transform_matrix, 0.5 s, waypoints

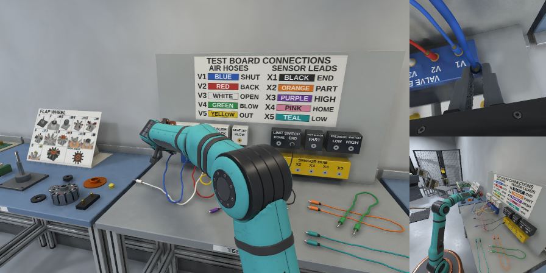R 837 463 135, 76 -8 -64, 10 99 0, 13. Base. Camera -167 163 563, 93 14 -33, 14 -99 -1
matrix: -0.639 0.103 0.763 0.837 0.069 0.995 -0.076 0.463 -0.766 0.004 -0.642 0.135; gripper: 0.013
base: 0.000 0.000 0.000

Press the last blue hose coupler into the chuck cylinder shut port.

matrix: -0.638 0.117 0.761 0.832 0.077 0.993 -0.088 0.403 -0.766 0.002 -0.643 0.187; gripper: 0.000
